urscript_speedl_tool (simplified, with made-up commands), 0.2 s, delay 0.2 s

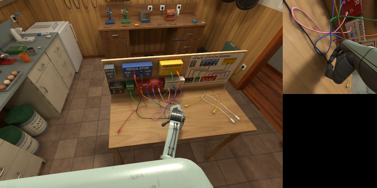R 278 824 504, 48 88 4, -8 0 100, 0, tips 22 42 129, 25 69 131, 8 53 78, -13 51 70. Base. Head 83 48. Camera 847, 0 74 67, 100 0 0

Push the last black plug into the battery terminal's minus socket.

speedl(in_tool([0.039, -0.056, -0.061, -0.21, 0.04, -0.33]), a=5)
rq_move(255)
set_thumb([0.000, 0.000, 0.000])
set_index([0.000, 0.000, 0.000])
set_middle([0.000, 0.000, 0.000])
set_ring([0.000, 0.000, 0.000])
set_base([0.000, 0.000, 0.00])
set_head([0.00, 0.00])
